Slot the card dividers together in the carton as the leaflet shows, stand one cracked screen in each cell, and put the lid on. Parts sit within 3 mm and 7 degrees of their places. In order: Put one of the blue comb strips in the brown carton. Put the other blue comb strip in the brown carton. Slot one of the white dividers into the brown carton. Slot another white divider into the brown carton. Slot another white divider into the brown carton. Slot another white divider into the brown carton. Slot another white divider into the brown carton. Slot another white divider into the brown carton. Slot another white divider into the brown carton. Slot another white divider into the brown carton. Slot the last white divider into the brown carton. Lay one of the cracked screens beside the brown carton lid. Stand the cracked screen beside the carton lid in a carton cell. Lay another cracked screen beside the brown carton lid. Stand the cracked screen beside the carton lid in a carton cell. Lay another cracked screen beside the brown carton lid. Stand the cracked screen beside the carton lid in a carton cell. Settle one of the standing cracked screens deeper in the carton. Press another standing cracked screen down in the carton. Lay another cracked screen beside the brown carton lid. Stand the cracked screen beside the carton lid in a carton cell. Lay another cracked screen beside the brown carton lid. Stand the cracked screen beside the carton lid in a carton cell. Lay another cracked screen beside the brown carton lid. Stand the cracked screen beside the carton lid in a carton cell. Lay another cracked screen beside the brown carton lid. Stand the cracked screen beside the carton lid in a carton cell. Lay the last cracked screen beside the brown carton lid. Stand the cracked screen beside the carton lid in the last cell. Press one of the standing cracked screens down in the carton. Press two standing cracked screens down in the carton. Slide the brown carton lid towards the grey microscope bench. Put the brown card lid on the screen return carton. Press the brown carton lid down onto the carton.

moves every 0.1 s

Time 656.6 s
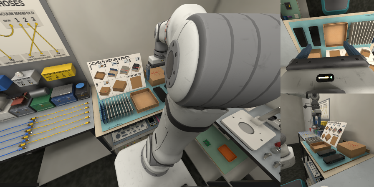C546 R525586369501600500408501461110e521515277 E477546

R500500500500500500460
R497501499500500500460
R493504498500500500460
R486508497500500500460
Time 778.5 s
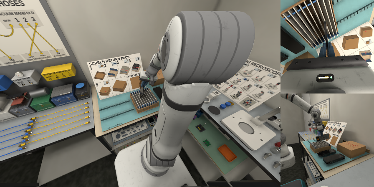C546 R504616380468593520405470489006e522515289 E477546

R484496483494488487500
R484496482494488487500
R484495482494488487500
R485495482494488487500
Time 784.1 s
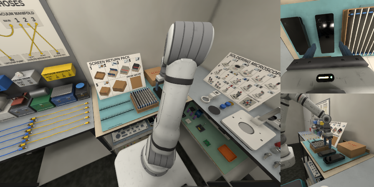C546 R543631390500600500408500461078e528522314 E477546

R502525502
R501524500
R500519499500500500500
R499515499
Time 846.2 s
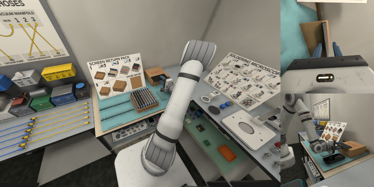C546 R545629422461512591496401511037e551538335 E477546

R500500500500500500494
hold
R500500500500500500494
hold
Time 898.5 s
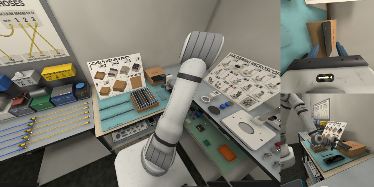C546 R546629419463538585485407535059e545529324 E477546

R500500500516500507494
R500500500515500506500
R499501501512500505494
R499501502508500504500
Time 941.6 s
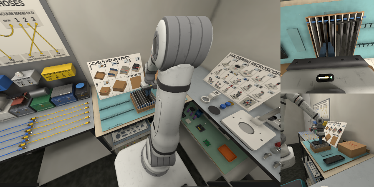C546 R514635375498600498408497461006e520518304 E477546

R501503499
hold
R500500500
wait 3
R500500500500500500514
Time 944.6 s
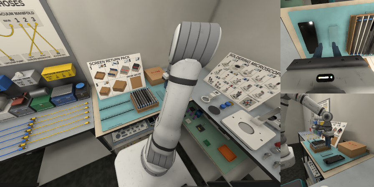C546 R554627390499600499408499461032e533523315 E477546

R547502517501500498540
R536508513501500498532
R523515510
R511521505
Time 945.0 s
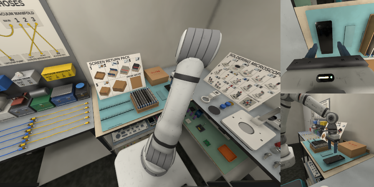C546 R572630397500600500408500461073e540527322 E477546

R503525502
R500527500
R499526500
R500521500
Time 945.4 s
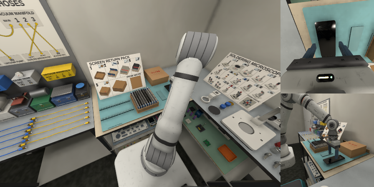C546 R573640397500600500408500461078e543530327 E477546

R500515499
R500511499
R500509499
R500506500
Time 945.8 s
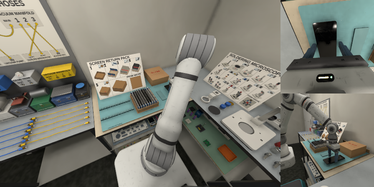C546 R573645397501600500408500461078e543532329 E477546

hold
hold
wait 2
R500500500500500500492
hold
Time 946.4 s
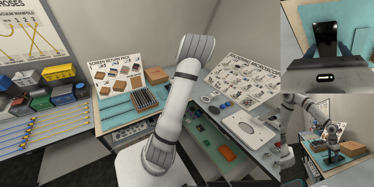C546 R573646397501600500408501461078e544532329 E477546

hold
R500499500500500500492
hold
R500500500500500500492
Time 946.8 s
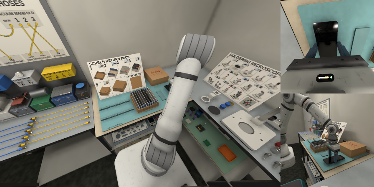C546 R573646397501600500408501461067e544532329 E477546

hold
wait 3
R500497500
R500494500
R500492500
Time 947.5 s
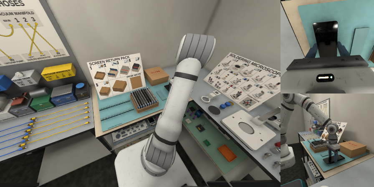C546 R573646397501600500408500461067e543532329 E477546

R501491500
R501492500
R500493500
R500496500
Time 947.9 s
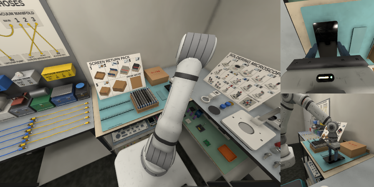C546 R573643397501600500408500461067e543531328 E477546

R500498500
hold
hold
R500496500
R500493500
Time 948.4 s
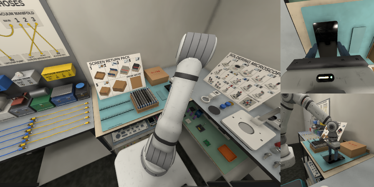C546 R573642397501600500408500461067e543531327 E477546

R500488500
R499485500
R500480500
R500477500
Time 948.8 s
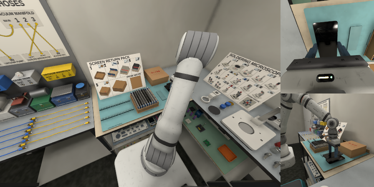C546 R573636397501600500408501461067e542529325 E477546

R500474501500501500500
R498476502500503500500
R496483504500506500500
R494491507500510500500
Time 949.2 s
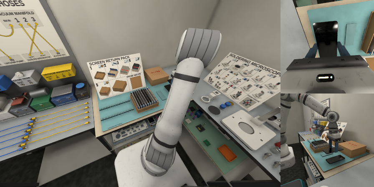C546 R573627398501600500407501463067e540527322 E477546

R492497508500512500500
R490499510500513500500
R489500510500515500500
R489500511500517500500
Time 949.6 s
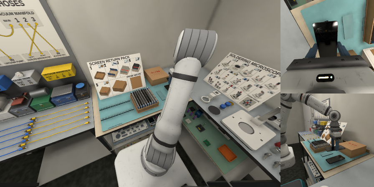C546 R568626402501600500401501483067e539528324 E477546

R488500511500517500500
R488500512500517501500
R488500512500517501500
R488500512500518500500
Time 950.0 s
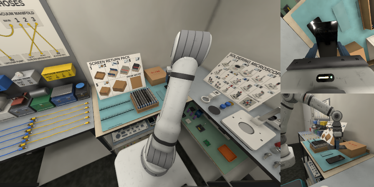C546 R563626407500600499400500508067e537529327 E477546

R488499512500518500500
R488500512500518500500
R488500512500517500500
R488500512500517500500
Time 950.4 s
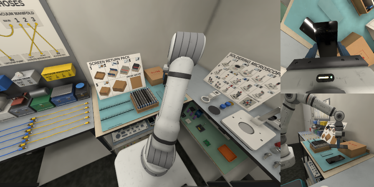C546 R558626412500600499406501533067e536531330 E477546

R488500512501517500500
R488500512501518500500
R488500512500518500500
R489500512500518500500
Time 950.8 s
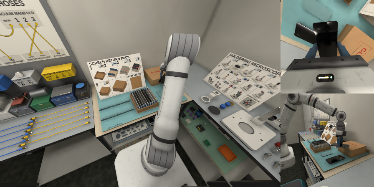C546 R554626416500600500415501553067e534533333 E477546

R488500512500517500500
R488500511500517500500
R489499511500517500500
R489500511500516501500
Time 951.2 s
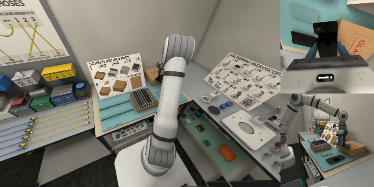C546 R548626422500600499433501575067e532535337 E477546

R490500511501515501500
R491500510501514500500
R491499508500512500500
R492499507500511500500
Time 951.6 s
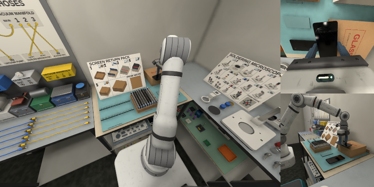C546 R545626425500600500448500585067e531537339 E477546

R494500506500509500500
R495501505500508500500
R497505504500505500500
R498508502500503500500
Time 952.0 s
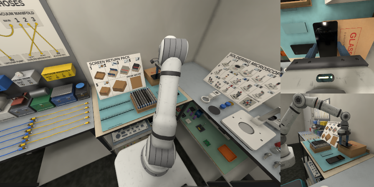C546 R542627428500600499460501592067e530538341 E477546

R499509501
R499508500
R500507500
R500505500
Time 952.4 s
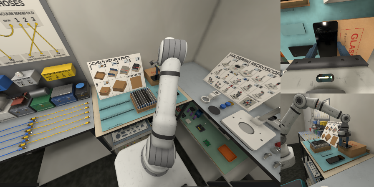C546 R542630428500600499461501592067e530539342 E477546

hold
R500501499
hold
hold
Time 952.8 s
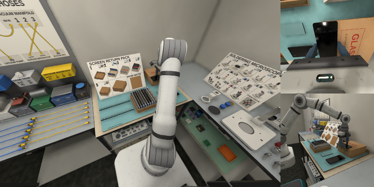C546 R542632428500600499461500592067e530539343 E477546

R500499500500500500514
R500499500500500500510
hold
hold
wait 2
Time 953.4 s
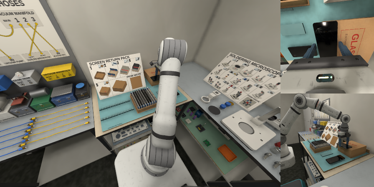C546 R542631428500600499461500592077e530539343 E477546

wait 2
R500498500502500501500
R501495499504500502500
R501493498507500503500
R501492498510500504500
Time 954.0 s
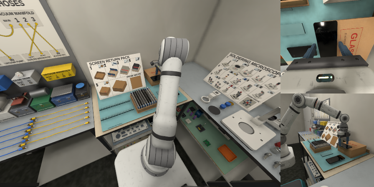C546 R542630428497600505461495592077e531537340 E477546

R501494497513500505500
R502496495515500506500
R502498494515500507500
R503498494516500507500
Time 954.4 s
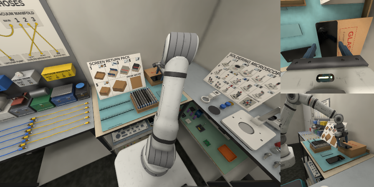C546 R542628426489596524462474589077e532531330 E477546

R503498495516500507500
R502498495516500507500
R502499495516500507500
R502500495516500507500
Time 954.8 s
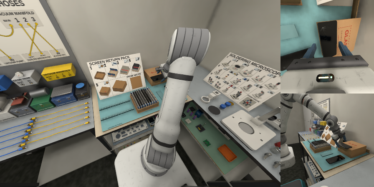C546 R543628424480587545466450580077e534526323 E477546

R502500495516500507500
R502500495515500506500
R502500496515500506500
R501500497516500507500
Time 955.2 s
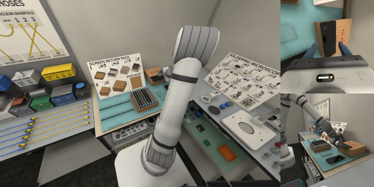C546 R544628422474575561471434569077e536525319 E477546

R502501497516500507500
R502501498516500507492
R501501498517500507500
R501501499517500506500
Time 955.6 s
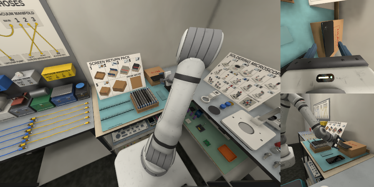C546 R545629421466554577479416550069e541527321 E477546

R501501499516500506492
R501500499516500507500
R500501499516500507492
R500501500516500506500
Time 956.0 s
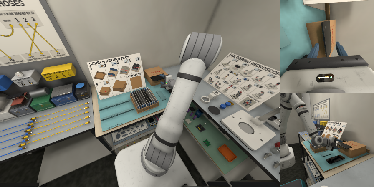C546 R545629420463534586487406532057e546531327 E477546

R500500500514500506492
R501500500511500505500
R499501502508500504492
R497502505505500502500
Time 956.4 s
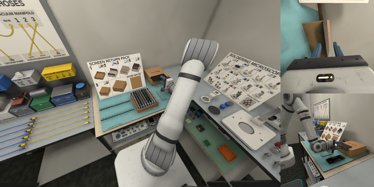C546 R545629421461514591495401513037e550537333 E477546

R496501508
R496500508
R498500506
hold
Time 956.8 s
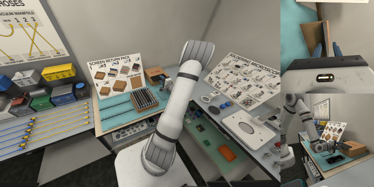C546 R544630423461512591495401511037e550538336 E477546

R500500500500500500503
hold
hold
R500500500500500500495
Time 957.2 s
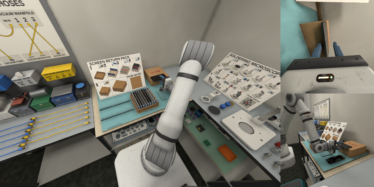C546 R544630424461512591495401511040e550538336 E477546

hold
hold
R500499500500500500464
hold
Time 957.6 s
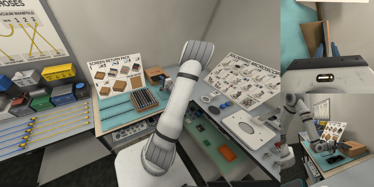C546 R544630424461512591495401511022e550538336 E477546

hold
hold
hold
hold
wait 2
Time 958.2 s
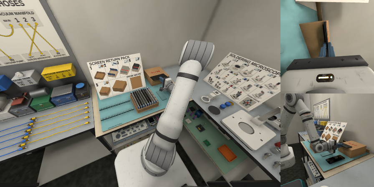C546 R544630424461512591495401511006e550538336 E477546

R500497499
R500494499
R501490499
R501488499
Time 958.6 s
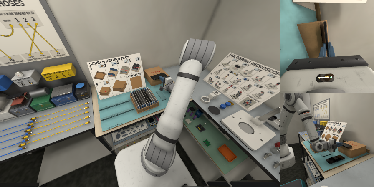C546 R544627423461512591495401511006e549537334 E477546

R501484498
R501481497
R499479495500498498500
R497480494499497496500
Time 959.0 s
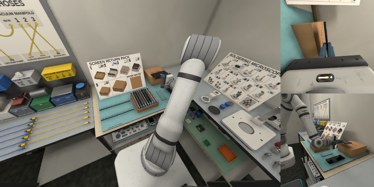C546 R544621422460513591494401511006e547532328 E477546

R495486493498494494500
R493493491497492492500
R491498490496491490500
R489498488495490489500
